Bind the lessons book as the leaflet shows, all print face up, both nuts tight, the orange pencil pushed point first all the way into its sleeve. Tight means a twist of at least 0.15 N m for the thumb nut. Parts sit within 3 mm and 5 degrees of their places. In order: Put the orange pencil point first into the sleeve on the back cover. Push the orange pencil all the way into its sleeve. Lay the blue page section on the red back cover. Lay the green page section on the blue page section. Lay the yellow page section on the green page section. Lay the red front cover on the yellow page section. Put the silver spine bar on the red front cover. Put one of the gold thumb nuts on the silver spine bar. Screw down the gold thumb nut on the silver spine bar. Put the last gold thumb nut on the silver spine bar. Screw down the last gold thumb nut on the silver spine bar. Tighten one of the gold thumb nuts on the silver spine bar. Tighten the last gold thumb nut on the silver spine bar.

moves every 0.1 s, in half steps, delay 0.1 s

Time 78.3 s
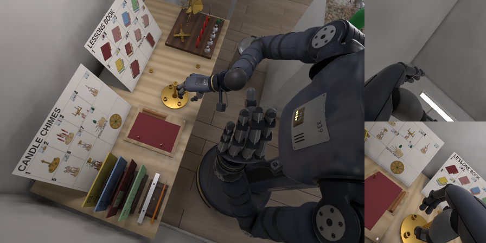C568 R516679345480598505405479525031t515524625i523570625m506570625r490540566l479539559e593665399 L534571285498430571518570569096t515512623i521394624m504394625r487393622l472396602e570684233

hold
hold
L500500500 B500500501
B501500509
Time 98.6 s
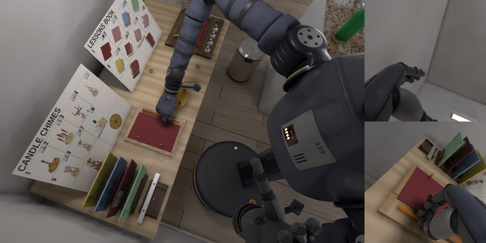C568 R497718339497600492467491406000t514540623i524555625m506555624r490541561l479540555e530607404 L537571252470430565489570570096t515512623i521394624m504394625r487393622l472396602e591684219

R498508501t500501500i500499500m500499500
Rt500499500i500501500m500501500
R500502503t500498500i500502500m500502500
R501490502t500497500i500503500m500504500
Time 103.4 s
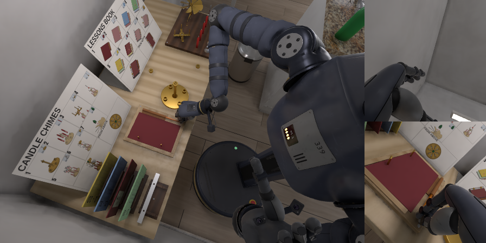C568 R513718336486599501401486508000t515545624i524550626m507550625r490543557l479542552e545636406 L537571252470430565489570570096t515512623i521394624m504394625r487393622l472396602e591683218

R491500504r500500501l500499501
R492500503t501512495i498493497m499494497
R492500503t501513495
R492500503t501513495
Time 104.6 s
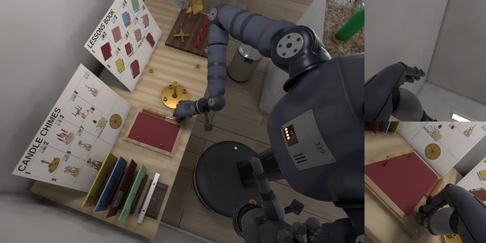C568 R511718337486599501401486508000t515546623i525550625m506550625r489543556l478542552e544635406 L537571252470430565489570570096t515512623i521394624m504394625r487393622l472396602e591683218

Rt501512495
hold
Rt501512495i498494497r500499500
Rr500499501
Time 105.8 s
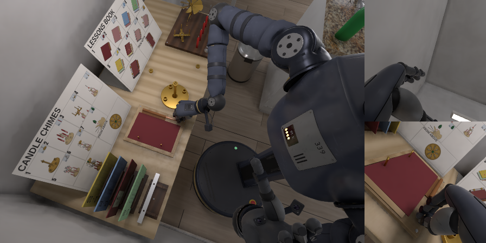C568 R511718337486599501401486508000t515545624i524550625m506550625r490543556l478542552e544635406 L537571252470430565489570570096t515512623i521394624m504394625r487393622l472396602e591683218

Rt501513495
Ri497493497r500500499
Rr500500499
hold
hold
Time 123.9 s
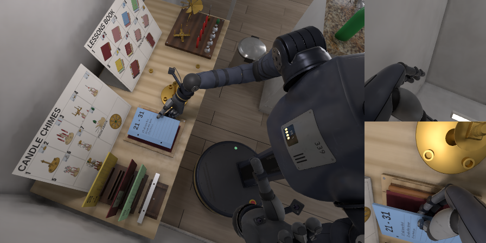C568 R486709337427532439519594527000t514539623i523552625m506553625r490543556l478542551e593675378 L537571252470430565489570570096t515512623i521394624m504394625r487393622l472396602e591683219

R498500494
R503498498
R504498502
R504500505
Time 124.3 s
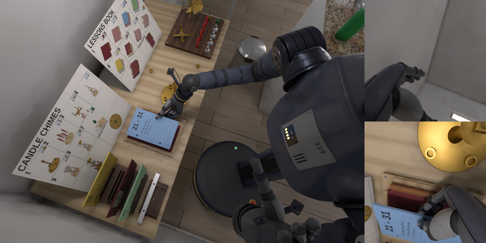C568 R486709336427532439519594527000t514539623i523552625m506553625r490543556l478542551e593676377 L537571252470430565489570570096t515512623i521394624m504394625r487393622l472396602e591683219

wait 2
R500500500
hold
R502500499
R506500498
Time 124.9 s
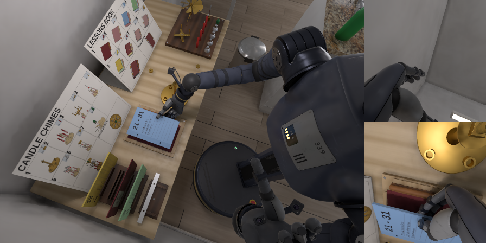C568 R487709336427532439519594527000t514539623i523552625m506553625r490543556l478542551e594676377 L537571252470430565489570570096t515512623i521394624m504394625r487393622l472396602e591683219

R506500498500498500500
R500498500
R494498502
R493498500
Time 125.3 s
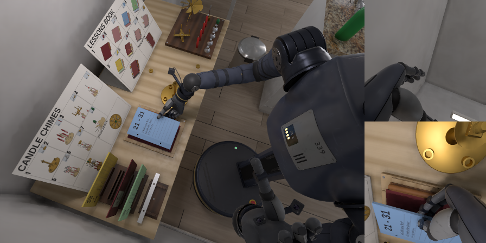C568 R487709336428532439519594527000t514539623i523552625m506553625r490543556l478542551e594675378 L537571252470430565489570570096t515512623i521394624m504394625r487393622l472396602e591683219

R494500499
R498500494
R503500493
R506500495
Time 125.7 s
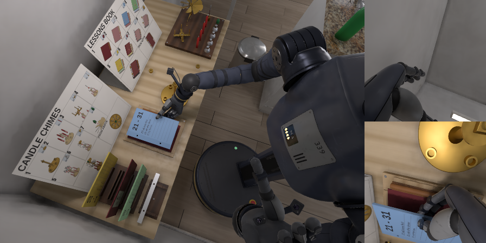C568 R486709335428532439519594527000t514539623i523552625m506553625r490543556l478542551e593676377 L537571252470430565489570570096t515512623i521394624m504394625r487393622l472396602e591683219

hold
R502502503
R498502504
hold
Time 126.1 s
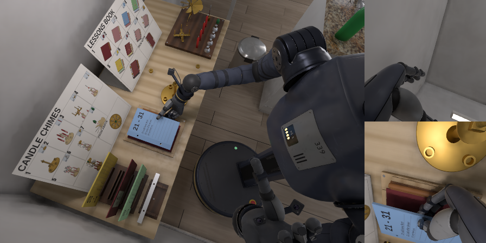C568 R487709336428532439519594527000t514539623i523552625m506553625r490543556l478542551e594676377 L537571252470430565489570570096t515512623i521394624m504394625r487393622l472396602e591683219

hold
hold
R502498506
R501498509
R499500506
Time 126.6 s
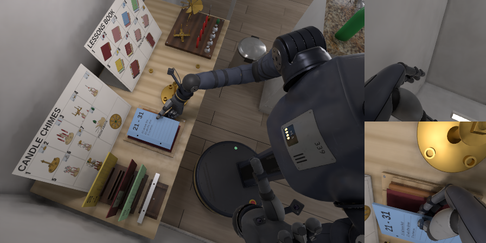C568 R487709336428532439519594527000t514539623i523552625m506553625r490543556l478542551e594675378 L537571252470430565489570570096t515512623i521394624m504394625r487393622l472396602e591683219

hold
R498500497
hold
R502500496
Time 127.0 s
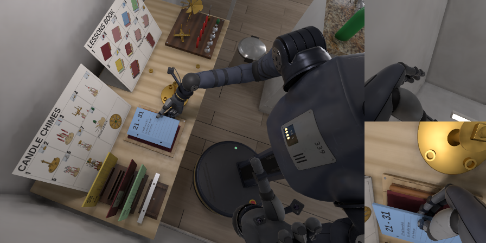C568 R486709336428532439519594527000t514539623i523552625m506553625r490543556l478542551e593675378 L537571252470430565489570570096t515512623i521394624m504394625r487393622l472396602e591683219

R506500498
R506500501
R505498504
R501498502
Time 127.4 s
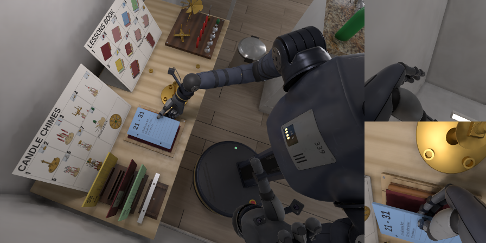C568 R487709336428532439519594527000t514539623i523552625m506553625r490543556l478542551e594675378 L537571252470430565489570570096t515512623i521394624m504394625r487393622l472396602e591683219

R498500501
R497500500
hold
hold
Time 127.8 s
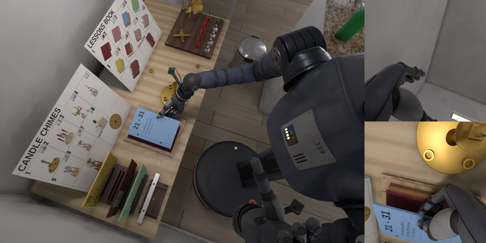C568 R487709336428532439519594527000t514539623i523552625m506553625r490543556l478542551e594675378 L537571252470430565489570570096t515512623i521394624m504394625r487393622l472396602e591683219

hold
R498486501e495494511
R500474503502500499500e492494513
R505470514508500497500e496500501
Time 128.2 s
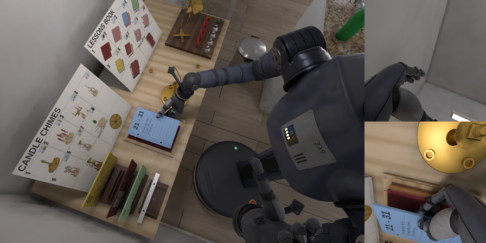C568 R487706337428533439519594528000t514539623i523552625m506553625r490543556l478542551e593675379 L537571252470430565489570570096t515512623i521394624m504394625r487393622l472396602e591683218

R509472526514500495500e500506493
R512476533518498494500e497500502
R510482535518500494500e493492515
R505490524512500496500
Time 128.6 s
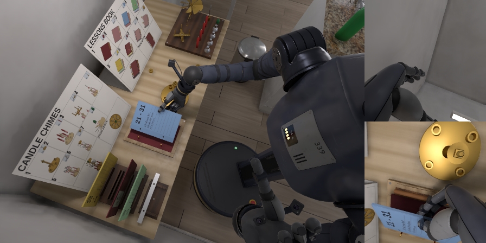C568 R489702343430543443523589539000t514539623i523551625m506553625r490543556l478542551e593674380 L537571252470430565489570570096t515512623i521394624m504394625r487393622l472396602e591683219

hold
hold
Rt506534482m499482488
R500500497497500500500
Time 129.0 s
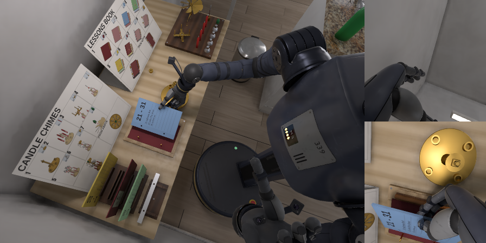C568 R489701345430544444523588541000t514539624i523551625m506553624r490543556l478542551e592674381 L537571252470430565489570570096t515512623i521394624m504394625r487393622l472396602e591683218

R500504490488500504500
R497508482479500508500
R497510475471498508500
R497510475471498508500
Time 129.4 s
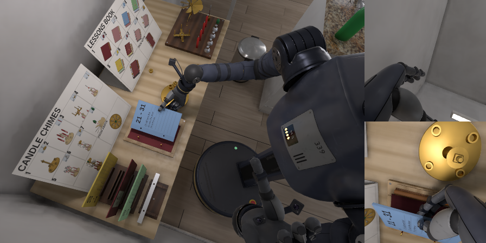C568 R489702341429533438520594528000t514538624i523551624m506553624r490543556l478542551e595675378 L537571252470430565489570570096t515512623i521394624m504394625r487393622l472396602e591683218

R495512476482500506500
R494516477
R494516482
R497516490
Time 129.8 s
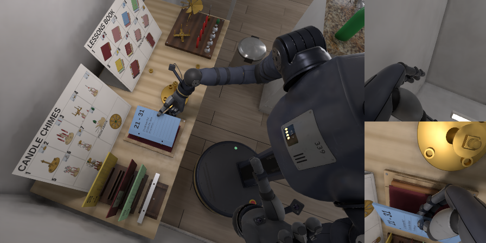C568 R487705336428527436517596521000t514538624i523551624m506553624r490543556l478542551e596677375 L537571252470430565489570570096t515512623i521394624m504394625r487393622l472396602e591683218

R501514494
R503510498
R502508499
R500506500
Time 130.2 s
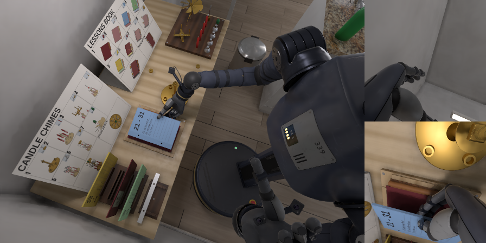C568 R487708335428527436517596521000t514538624i523551624m506553624r490543556l478542551e596677373 L537571252470430565489570570096t515512623i521394624m504394625r487393622l472396602e591683218

R497504502
R495502504
R492502503
hold
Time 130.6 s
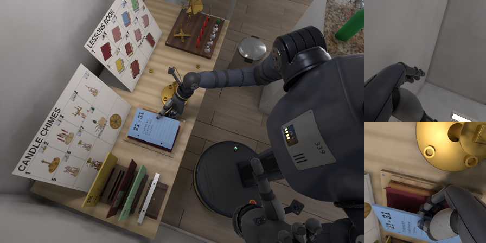C568 R486709336428527436517596521000t514538624i523551624m506553624r490543556l478542551e595677373 L537571252470430565489570570096t515512623i521394624m504394625r487393622l472396602e591683218

R500502500
R505502496
R505502496
R502502496
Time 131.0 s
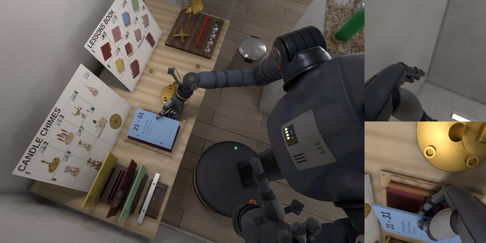C568 R487709335428526436517596521000t514538624i523551625m506553624r490543556l478542551e596677373 L537571252470430565489570570096t515512623i521394624m504394625r487393622l472396602e591683218

hold
hold
hold
R498500504
R495500506
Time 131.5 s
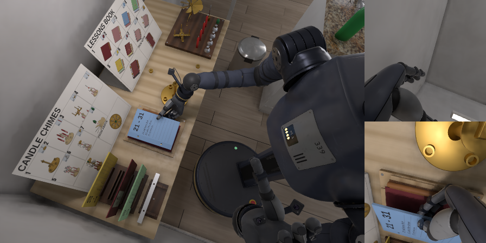C568 R487709335428526436517596520000t514538624i523551625m506553624r490543556l478542551e596677373 L537571252470430565489570570096t515512623i521394624m504394625r487393622l472396602e591683218

R497498502
R502498499
hold
R504500499
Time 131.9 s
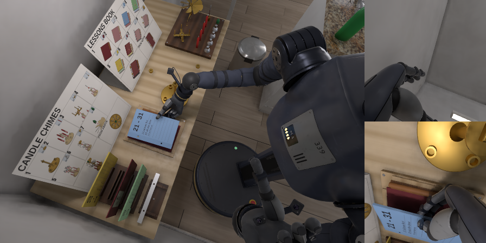C568 R486709335428527436517596521000t514538624i523551625m506552624r490543556l478542551e595677373 L537571252470430565489570570096t515512623i521394624m504394625r487393622l472396602e591683218

R504500502
R504502505
R502500506
R499500506
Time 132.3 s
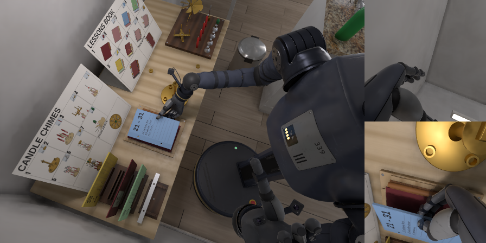C568 R487709336428527436517596521000t514538624i523552625m506552624r490543556l478542551e596677373 L537571252470430565489570570096t515512623i521394624m504394625r487393622l472396602e591683218

R500500503
R500500500
hold
hold
R500500497500502500500
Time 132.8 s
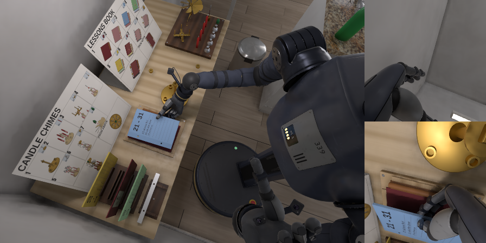C568 R486709336428527436517596521000t514538624i523552625m506552624r490543556l478542551e595677373 L537571252470430565489570570096t515512623i521394624m504394625r487393622l472396602e591683218

R501500494500504500500
R504500495
R505498496
R504498499
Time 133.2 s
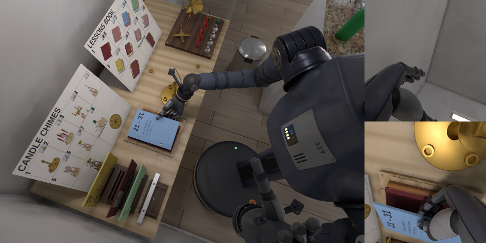C568 R487709335427527437518596520000t514538624i523552625m506552624r490543556l478542551e596678372 L537571252470430565489570570096t515512623i521394624m504394625r487393622l472396602e591683218

R504500502
R501500504
R497498507
R496498505
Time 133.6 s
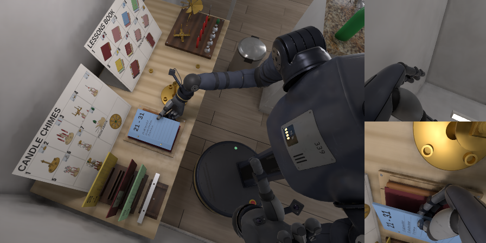C568 R487709335427527437518596520000t514538624i523552625m506552624r490543556l478542551e596678372 L537571252470430565489570570096t515512623i521394624m504394625r487393622l472396602e591683218

hold
hold
R503500500
hold
hold
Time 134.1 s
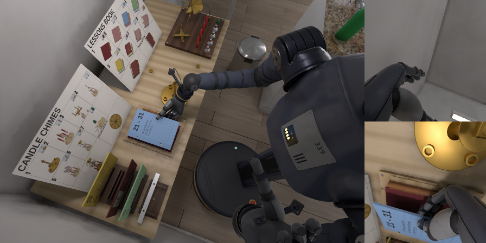C568 R487709335427527437518596520000t514538624i523552625m506552624r490543556l478542551e596678372 L537571252470430565489570570096t515512623i521394624m504394625r487393622l472396602e591683218

hold
R498498504
R495498506t506535481i495481490m499483489
R495500506501498502500
hold
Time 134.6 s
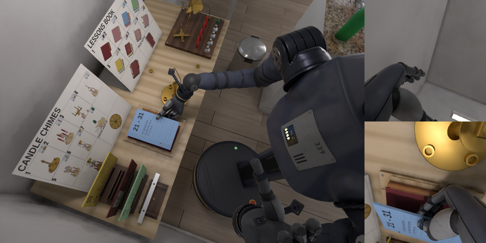C568 R486709335427527437518596520000t514538624i524552625m505552624r490543556l478542551e596678372 L537571252470430565489570570096t515512623i521394624m504394625r487393622l472396602e591683218

R502500503500500500500
R506500501e507496507
R507500500
hold
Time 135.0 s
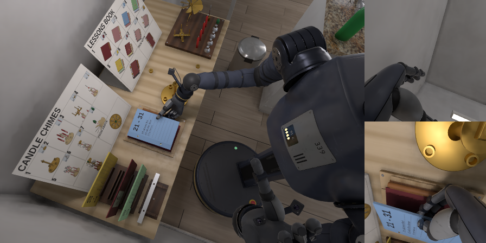C568 R487709335427526436517596520000t514539624i524552625m505552624r490543556l478542551e596677373 L537571252470430565489570570096t515512623i521394624m504394625r487393622l472396602e591683218

hold
R500500503
hold
R497500502
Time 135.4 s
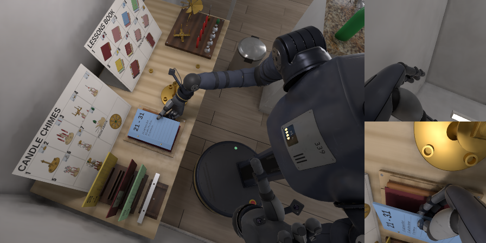C568 R487709335428526436517596520000t514538624i524552625m505552624r490543556l478542551e596677373 L537571252470430565489570570096t515512623i521394624m504394625r487393622l472396602e591683218

hold
R500498503
hold
hold
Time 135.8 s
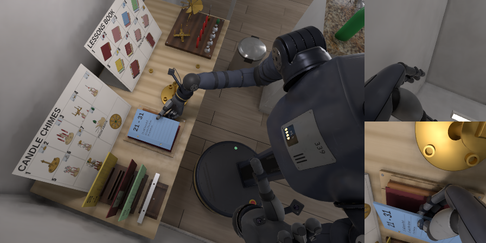C568 R487709335428527436517596520000t514538624i524552625m505552624r490543556l478542551e596677373 L537571252470430565489570570096t515512623i521394624m504394625r487393622l472396602e591683218

R504500502
R506500501
hold
hold
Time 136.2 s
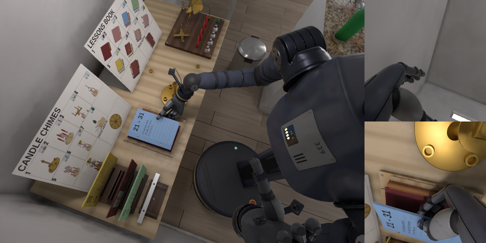C568 R487709335427526436517596520000t514538624i524552625m505552624r490543556l478542551e596677373 L537571252470430565489570570096t515512623i521394624m504394625r487393622l472396602e591683218

R497498502500498500500
R494498505
R494500505
hold
